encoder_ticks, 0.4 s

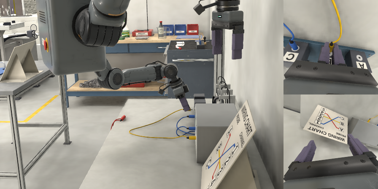R joints -10 135 20 120 -68 40 140, 389 -367 453, 0 0 -100, 0 100 0, 94. L joints 29 8 21 63 -50 -72 -1, 626 339 55, 33 -18 -93, 48 88 0, 13. Torso joints 559. Base. Camera -266 -1352 643, 35 90 -26, 93 -37 -3
1937,3587,2274,3410,1270,2506,3641,94,2374,2140,2290,2762,1479,1228,2038,13,559,0,0,2048

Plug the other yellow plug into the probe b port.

1937,3587,2274,3410,1270,2506,3640,94,2381,2141,2281,2752,1488,1233,2035,0,559,0,0,2048
